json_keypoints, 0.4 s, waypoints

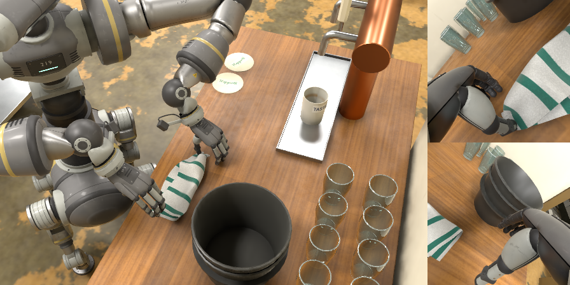R 636 105 1038, 0 0 -100, 73 69 0, 79, tips 13 -7 104, 17 85 105, 3 85 105, -11 86 103, -23 83 88. L 493 322 914, 2 1 -100, -84 -55 -3, 49, tips 13 -9 105, 18 -70 105, 3 -70 105, -11 -70 102, -23 -72 92. Camera 1209 34 1869, -60 25 -76, 41 91 -1
{"right": {"points": [636.0, 105.2, 1158.2, 600.4, 71.3, 1038.1, 672.3, 139.4, 1038.4], "thumb": [12.7, -6.5, 104.5], "index": [17.4, 85.0, 105.3], "middle": [3.4, 85.3, 105.4], "ring": [-10.7, 86.0, 102.6], "little": [-23.1, 83.1, 88.3]}, "left": {"points": [490.4, 320.3, 1034.1, 464.3, 303.0, 913.3, 521.5, 340.7, 915.0], "thumb": [13.1, -8.6, 104.7], "index": [17.5, -69.7, 105.4], "middle": [3.2, -69.8, 105.0], "ring": [-10.6, -70.2, 102.4], "little": [-23.1, -72.5, 91.5]}}

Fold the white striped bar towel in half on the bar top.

{"right": {"points": [636.3, 105.3, 1158.3, 600.6, 71.5, 1038.1, 672.5, 139.5, 1038.4], "thumb": [12.3, -7.0, 104.5], "index": [17.3, 85.0, 105.3], "middle": [3.5, 84.9, 105.4], "ring": [-10.6, 86.2, 102.5], "little": [-23.4, 84.6, 87.3]}, "left": {"points": [483.9, 316.7, 1030.0, 450.1, 294.5, 908.8, 523.3, 342.8, 911.3], "thumb": [13.5, 6.4, 103.6], "index": [17.6, -75.7, 105.4], "middle": [3.2, -75.8, 105.0], "ring": [-10.6, -76.2, 102.5], "little": [-23.1, -77.5, 90.5]}}
